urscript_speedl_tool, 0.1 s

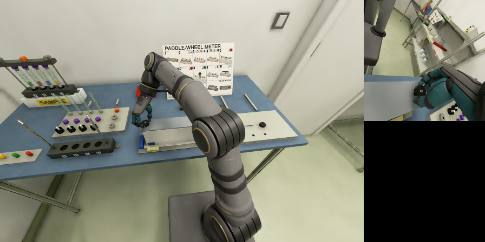R -143 390 357, 0 100 1, -63 0 -77, 23, tips 13 21 105, 22 56 106, 6 57 106. Base. Head -7 47. Camera 529, 0 73 68, 100 0 0

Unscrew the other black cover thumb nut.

speedl(in_tool([0.000, 0.000, 0.000, 0.02, 0.00, 2.04]), a=5)
rq_move(174)
set_thumb([0.001, -0.015, 0.001])
set_index([0.004, 0.016, 0.002])
set_middle([0.001, 0.016, 0.005])
set_base([0.000, 0.000, 0.00])
set_head([0.00, 0.00])
